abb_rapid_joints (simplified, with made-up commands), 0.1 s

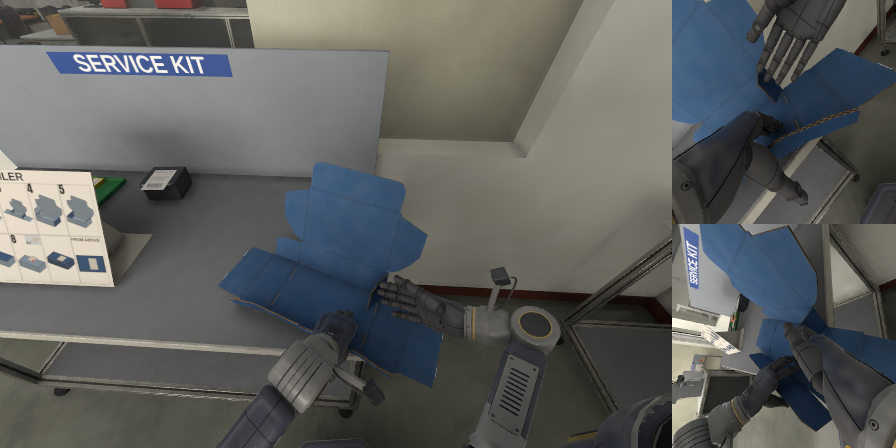R joints 89 -6 -52 108 69 -109 32, 351 -121 977, -20 98 -4, 86 15 -49, 29, tips 55 103 75, 26 143 97, 5 153 103, -18 145 98, -40 123 85. L joints -17 -5 -29 117 -16 -74 18, 334 -29 864, 5 -2 -100, -89 45 -5, 96, tips 15 12 123, 21 -106 124, 4 -107 126, -12 -106 122, -28 -104 103. Torso joints 611. Base. Camera 111 -4 1475, 71 -3 -70, -5 -100 0
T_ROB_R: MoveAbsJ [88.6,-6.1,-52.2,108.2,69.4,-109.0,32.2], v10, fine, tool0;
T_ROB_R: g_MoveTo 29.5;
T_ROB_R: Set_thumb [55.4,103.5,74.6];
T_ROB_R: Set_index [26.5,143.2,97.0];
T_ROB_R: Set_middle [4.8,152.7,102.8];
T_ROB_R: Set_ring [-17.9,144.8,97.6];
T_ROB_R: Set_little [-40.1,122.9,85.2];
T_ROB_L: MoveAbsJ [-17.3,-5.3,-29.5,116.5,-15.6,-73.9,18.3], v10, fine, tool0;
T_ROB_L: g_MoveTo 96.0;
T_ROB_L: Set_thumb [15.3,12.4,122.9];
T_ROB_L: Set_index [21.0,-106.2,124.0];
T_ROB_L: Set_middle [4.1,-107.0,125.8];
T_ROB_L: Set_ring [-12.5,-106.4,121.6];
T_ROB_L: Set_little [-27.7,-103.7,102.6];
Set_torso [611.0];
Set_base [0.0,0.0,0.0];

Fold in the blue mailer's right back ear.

T_ROB_R: MoveAbsJ [87.9,-10.2,-52.0,110.0,65.8,-105.8,33.3], v200, fine, tool0;
T_ROB_R: g_MoveTo 29.0;
T_ROB_R: Set_thumb [55.0,103.4,74.7];
T_ROB_R: Set_index [26.4,143.1,97.1];
T_ROB_R: Set_middle [5.7,152.3,103.2];
T_ROB_R: Set_ring [-17.9,144.6,97.7];
T_ROB_R: Set_little [-40.3,122.4,85.5];
T_ROB_L: MoveAbsJ [-17.0,-4.2,-29.3,114.5,-13.6,-76.4,18.1], v100, fine, tool0;
T_ROB_L: g_MoveTo 88.9;
T_ROB_L: Set_thumb [14.9,12.7,122.6];
T_ROB_L: Set_index [20.9,-106.2,124.2];
T_ROB_L: Set_middle [4.0,-93.1,128.1];
T_ROB_L: Set_ring [-12.4,-106.6,121.5];
T_ROB_L: Set_little [-27.9,-104.8,102.3];
